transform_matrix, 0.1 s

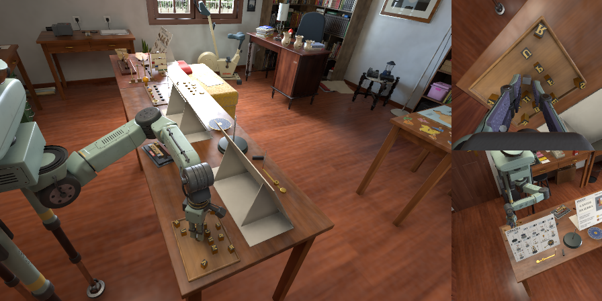R 611 -240 55, 0 0 -100, 68 74 0, 22. Base. Camera 457 -680 746, 37 71 -60, 90 -42 6
matrix: -0.738 0.675 0.002 0.611 0.675 0.738 0.001 -0.240 -0.001 0.002 -1.000 0.055; gripper: 0.022
base: 0.000 0.000 0.000

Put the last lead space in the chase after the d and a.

matrix: -0.735 0.678 0.002 0.611 0.678 0.735 0.001 -0.240 -0.001 0.002 -1.000 0.055
